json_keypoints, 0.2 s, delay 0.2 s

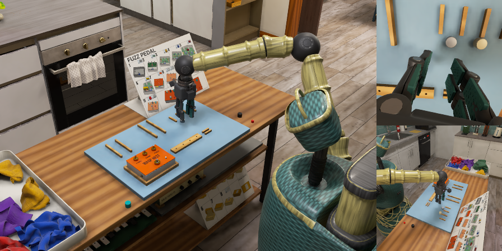R 720 -40 90, 0 1 -100, -18 -98 -1, 36. Base. Camera -418 999 1080, 60 -56 -57, -68 -73 0
{"arm": {"points": [719.7, -40.8, 209.6, 724.9, -12.3, 89.8, 714.9, -67.6, 89.4]}, "base": [0.0, 0.0, 0.000]}

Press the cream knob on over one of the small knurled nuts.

{"arm": {"points": [758.7, -110.6, 200.3, 758.1, -82.2, 80.4, 759.0, -138.4, 80.3]}, "base": [0.0, 0.1, 0.000]}
